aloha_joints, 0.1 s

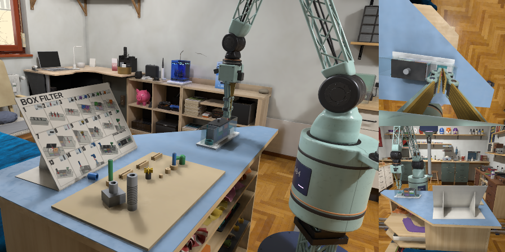R joints 47 23 137 -1 20 -8, 366 -363 116, -1 0 -100, -61 -79 1, 2. Torso joints 31. Base. Camera 751 1014 465, -14 -95 -29, -99 13 6
[0.819, 0.397, 2.397, -0.022, 0.348, -0.142, 0.01, 0.031, 0.000, 0.000, 0.000]

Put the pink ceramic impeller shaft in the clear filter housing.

[0.816, 0.405, 2.403, -0.038, 0.331, -0.123, 0.00, 0.031, 0.000, 0.000, 0.000]
